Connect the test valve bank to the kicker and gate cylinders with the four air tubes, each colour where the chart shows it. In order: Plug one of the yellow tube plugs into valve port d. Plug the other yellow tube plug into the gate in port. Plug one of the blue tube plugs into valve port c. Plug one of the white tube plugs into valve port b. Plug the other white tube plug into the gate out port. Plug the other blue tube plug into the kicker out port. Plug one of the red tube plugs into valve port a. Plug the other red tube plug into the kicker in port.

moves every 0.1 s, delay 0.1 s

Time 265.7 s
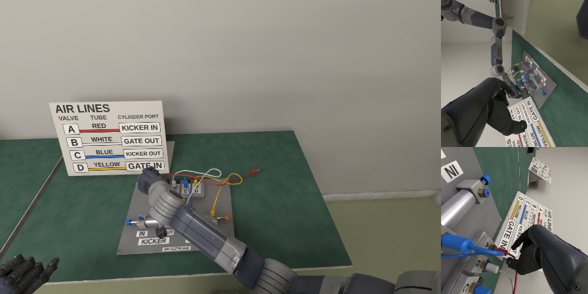C548 R450650342514562577402499519008t515530625i515564626m506543574r490540566l479539559e533632259 L405620269492562578400499491041t516492624i515415625m506456574r490460566l479461560e431608177

R501500498t500506500i501493500
R501501499t501503499i501495499
R501502499t501508497i502491497m500500498r500500499l500500499
R501502499t500502500i500499500m500501500r500499500l500500501
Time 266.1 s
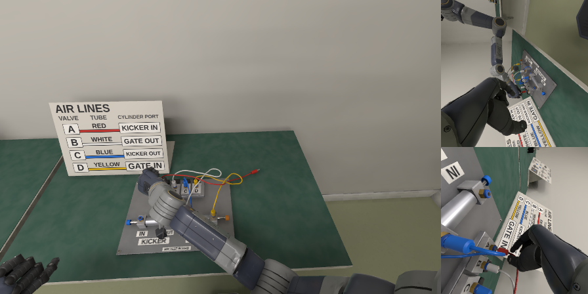C548 R450651342514562577402499519000t515537624i516555626m506543574r490540566l479539559e533632259 L405620269492562578400499491041t516492624i515415625m506456574r490460566l479461560e431608177

R501503499t500499500i500499500
R501504499t500504499i500495498m499500500l500501500
R501504499t501507498i501491497m500500497r500500497l500500497
R502504499t501504499i501496499l501500497
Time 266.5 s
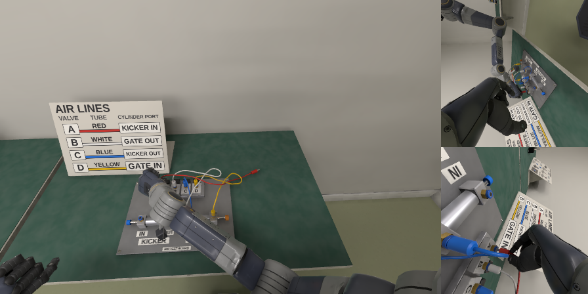C548 R450652342514562578402499519000t514538624i516554625m506544574r490540566l479539559e533632259 L405620269492562578400499491041t516492624i515415625m506456574r490460566l479461560e431608178

R502505499t501505499i501494499m500500497r500500497l501500497
R502505500t501504499i501495498m500500497r500500497l500500498
R502506500t501504499m500500497r500501498l500501498
R502507500t501503499i501497499
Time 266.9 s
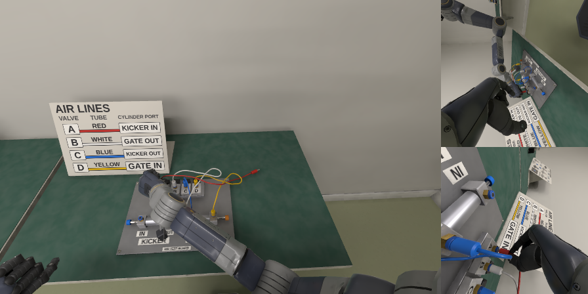C548 R450653342514561578402499518000t514538624i516554625m506544569r490540562l479539556e534632259 L405620269492562578400499491041t516492624i515415625m506456574r490460566l479461560e431608178

R502508500t501502500m500500501l500501500
R503508499t502503499r500501501l500500501
R503509499t502503500
R503510499t502502500
